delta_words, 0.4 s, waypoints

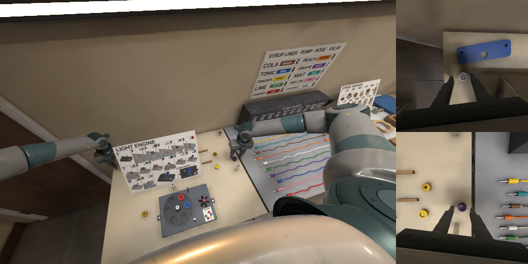R 248 765 436, 0 100 0, 99 0 11, 48. L -484 769 375, 0 100 0, 90 0 44, 50. Base. Camera 811, 0 76 65, 100 0 0

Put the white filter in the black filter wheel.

R down 25 away 1 L right 0 B500500500
